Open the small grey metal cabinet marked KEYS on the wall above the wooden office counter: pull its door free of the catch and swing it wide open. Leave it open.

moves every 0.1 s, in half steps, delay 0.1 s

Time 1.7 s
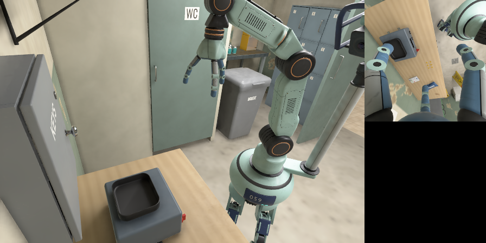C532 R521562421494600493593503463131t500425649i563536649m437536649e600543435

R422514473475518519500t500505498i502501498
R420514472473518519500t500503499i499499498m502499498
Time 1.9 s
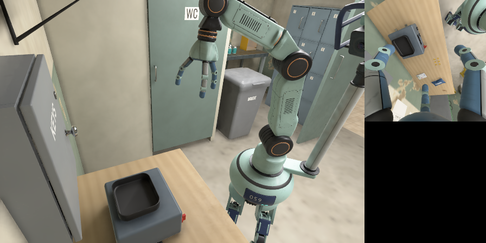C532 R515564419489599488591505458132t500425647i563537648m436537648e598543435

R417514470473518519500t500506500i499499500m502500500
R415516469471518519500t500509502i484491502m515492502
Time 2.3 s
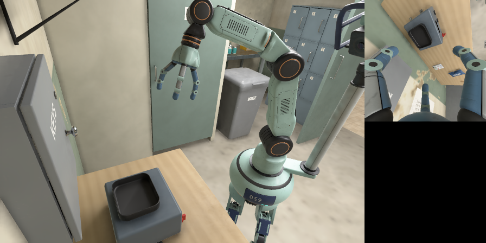C532 R496567412473592470583506445116t500434648i557533648m443533648e593544435

R418512472468518516500t500508500i490494500m511493500
R419514470468516516500t500500499i498499499m502498499
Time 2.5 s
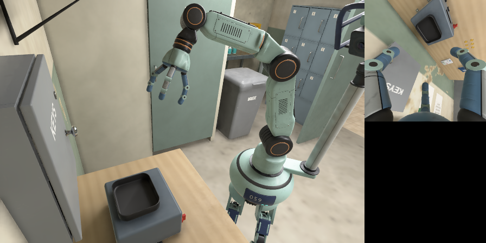C532 R484568408464584460578504437112t500437647i556532648m444533648e588545436

R419514470468516516500t500507499i493496499m507496499
R417510470468516516500t500507499i494496499m506496499
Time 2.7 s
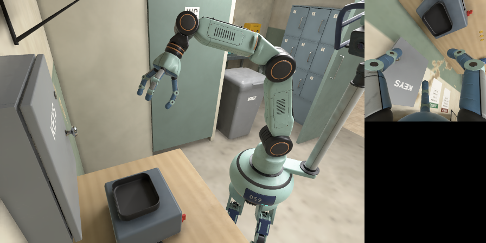C532 R475570404457577453574500433104t500438647i551530647m449529647e585546436

R416510473466514514500t500509499i492495499m509495499
R416512473466514512500t500507500i491495500m509495500
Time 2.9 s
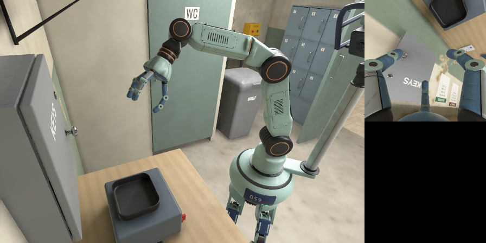C532 R466570401451569447571495429092t500445647i546527647m454526647e581548436

R414512473466514512500t500507500i496498500m504498500
R416510473464512513500t500507500i496498500m504498500
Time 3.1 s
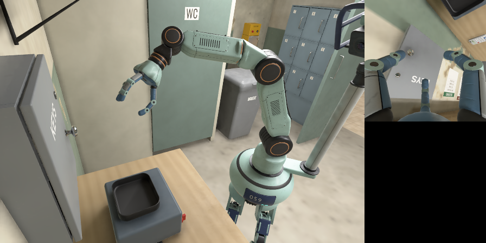C532 R456571398446560441567489427083t500448647i542524647m458524647e575550436

R425510477468510512500t500507500i497498500m503498500
R438512483473508509500t500505500i486492498m514492498
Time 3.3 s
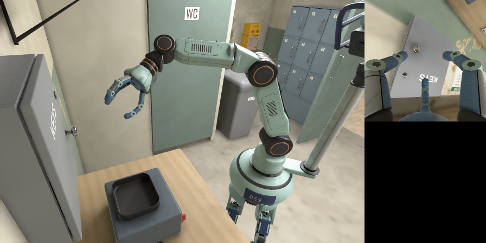C532 R449572396442552437565484426080t500452646i542524647m459524647e573551436

R455508486481506508500t500514498i476486494m524486494
R472506491487504504500t500506499i493496499m507496499
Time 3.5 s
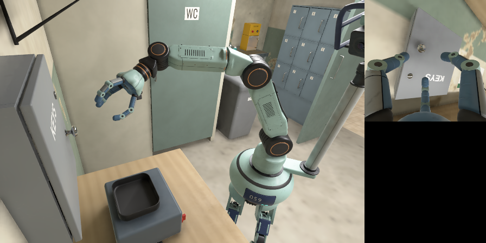C532 R442573394439544434564478426060t500457646i531518645m469518645e567555436

R487502494492502503500t500498500i508505501m492505501
hold
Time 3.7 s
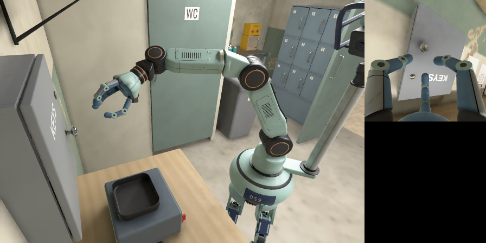C532 R440573393438541433563477426054t500461646i529517645m471516645e566555436

hold
hold
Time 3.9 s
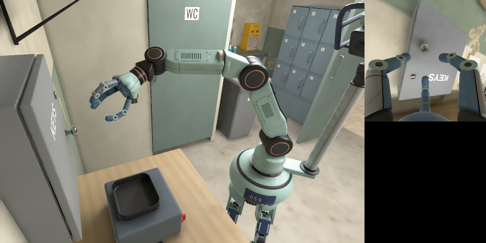C532 R440573393438541433563477426071t500456646i537522646m463522646e566555436

R497502496t500501500i499499500m501500500
R485514486t500502500i497498500m503498500
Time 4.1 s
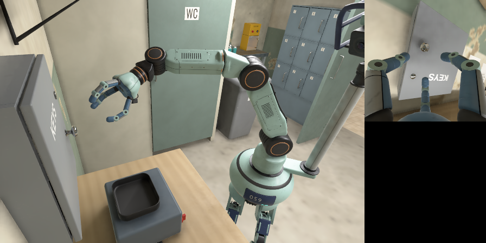C532 R440573393438541433563477426073t500455646i538522646m462522646e566555436

R473526474502500500500t500506499i492495499m508495499
R465532466502500502500t500505500i496498500m503498500
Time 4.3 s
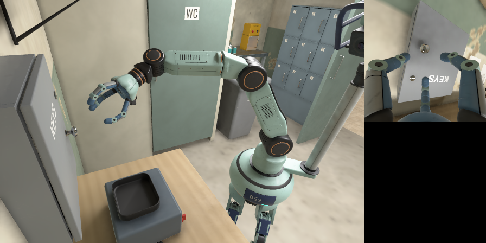C532 R438575391438541433564477426069t500457646i537521646m464521646e565556436

R463532462t500501500i498499500
R465532464t500505500i494496499m506496499
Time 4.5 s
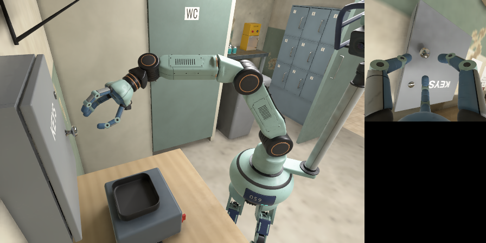C532 R433580386438541434564478426061t500461646i533519646m467519646e559560434

R468528467502500500500t500501500i497498500m502498500
R473520472t500507499i491495498m509495498
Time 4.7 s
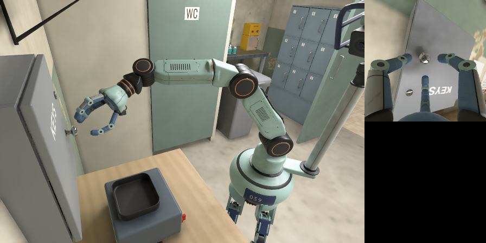C532 R429583382438542434564478426055t500463646i530517646m470517646e555564432

R478514480t500501500i499499500m501500500
R485510484t500506499i494497499m507497499
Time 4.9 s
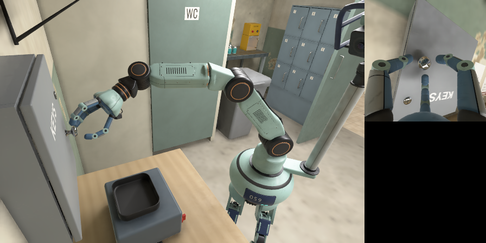C532 R427585380438542434564479426049t500465646i527515645m473516645e552566431

R490506490t500499501i501501501m499501501
Rt500504499i494497499m506497499
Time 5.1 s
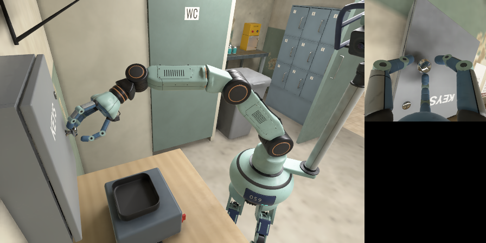C532 R426585378438542434564479426046t500467645i526515645m474515645e550568431

R500502500t500500501i503502501m497501501
Rt500503500i497498500m503498500
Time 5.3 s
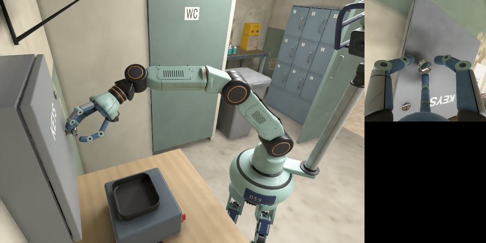C532 R426585378438542434564479426044t500467645i524514645m475514645e550568431

R500500500t500502501i499499501m501499501
Rt500503501m502499501
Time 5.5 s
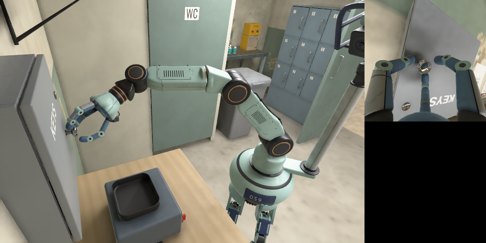C532 R426585378438542434564479426043t500468646i524514646m475514646e550568431

Rt500503501i498499501m502499501
Rt500504501i497498501m503498501
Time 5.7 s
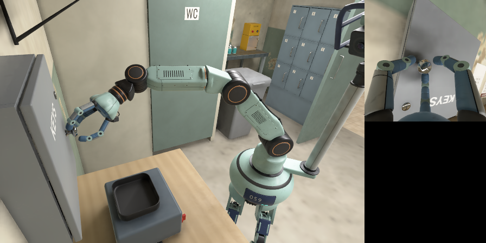C532 R426585378438542434564479426040t500470647i523513646m476514646e550568431

Rt500505500i497498501m504498501
Rt500506500i496498500m504497500
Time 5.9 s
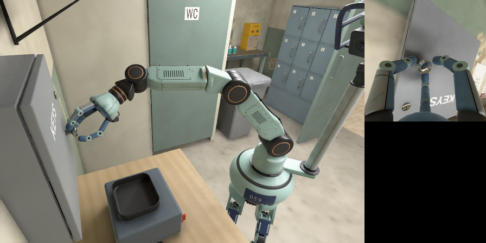C532 R426585378438542434564479426037t500472647i522513647m477513647e550568431

Rt500506500i495497500m502499500
Rt500503499i499500499m501500499
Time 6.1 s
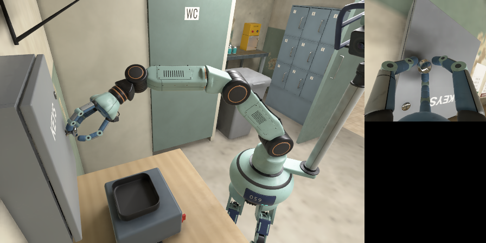C532 R426585378438542434564479426033t500475647i521512647m479512647e550568431

Rt500505498i493496497m508495497
Rt500509495i487492493m515491493
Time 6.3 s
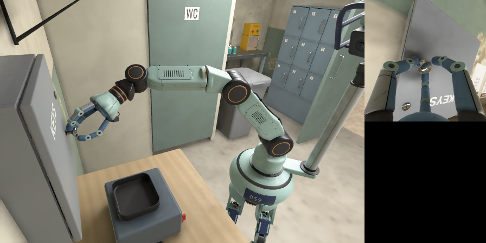C532 R426585378438542434564479426033t500476647i521512647m478513647e550568431

Rt500509496
Rm513492494
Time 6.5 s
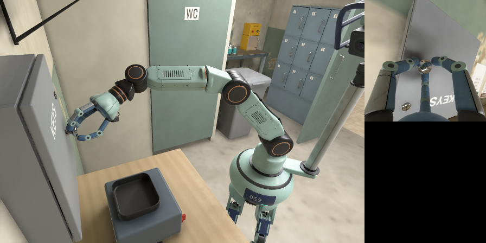C532 R426585378438542434564479426031t500476646i520511646m480512647e550568431

Ri488493495
hold
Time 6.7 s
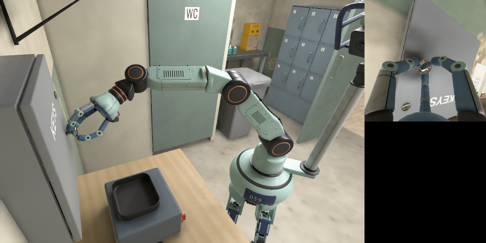C532 R426586378438542434564479426031t500476646i520511646m480511647e550568431

hold
R504500501500502500500
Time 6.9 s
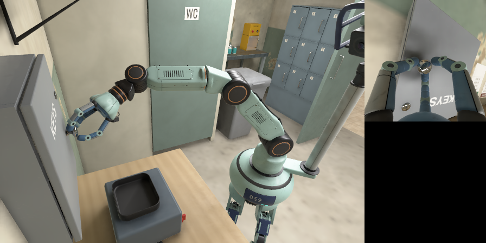C532 R426585378438542434564479426031t500476646i520511646m480511647e550568431

R509500504500504500500
R519500507502508498500
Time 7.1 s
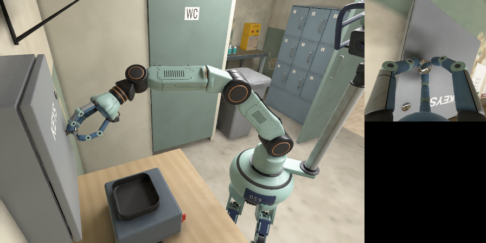C532 R426586378437542435563479425031t500476646i520511646m480511647e551567431

R532500508503512493500t500510496i487493494m514493493
R551500511503518491500t500511496i486492494m516492493
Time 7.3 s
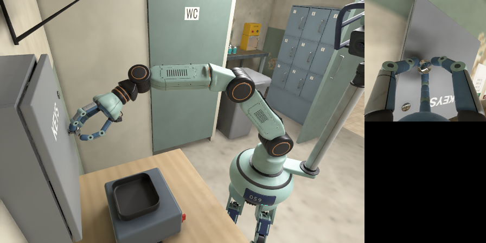C532 R428586379435543437560478423031t500476646i520511646m479511647e554565430

R567500510502524489500t500512495i484492493m518491492
R580498506502530487500t500513495i484491492m518491491
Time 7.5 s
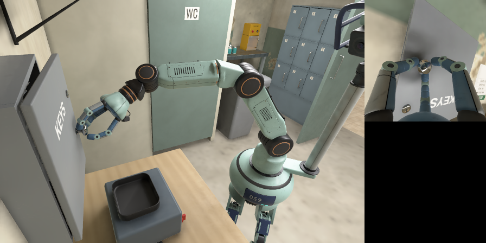C532 R434586381432546443553477419030t500477646i519511646m480512647e560560430

R589498500502534487500
R592498493500534488500
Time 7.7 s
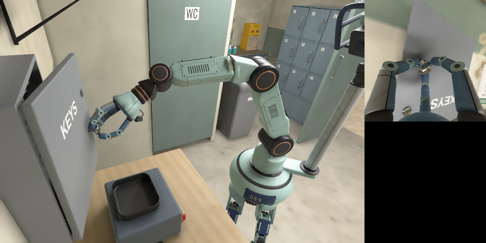C532 R443585382428549451542475413030t500477646i520511647m480511646e571553429

R594498489498534488500
R590496482498534490500i483492492m515494493
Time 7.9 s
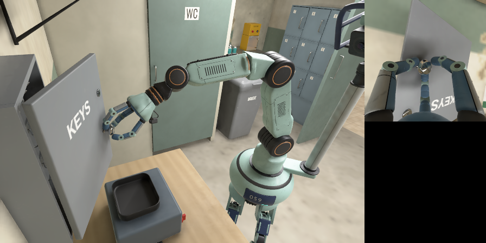C532 R453586381424552461529473408027t500478646i520511646m482509645e582549429

R585494476497534492500
R580496469495534495500i483491492m512498495
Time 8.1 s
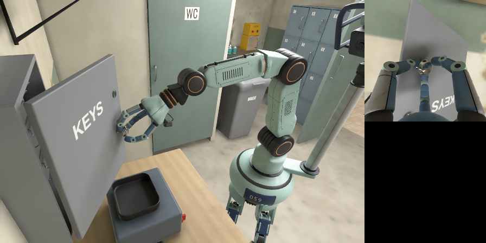C532 R465586379421555472513471405025t500479646i520511646m484507645e595545429

R577496464495534497500
R576498460496536499500
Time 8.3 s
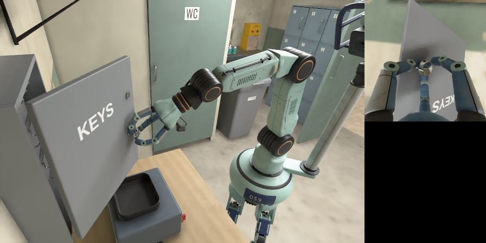C532 R474586376419556481501469405024t500480645i520511646m485507644e600544430

R575500454494538501500
R574500448492538501500t500509496i483490492m511500496
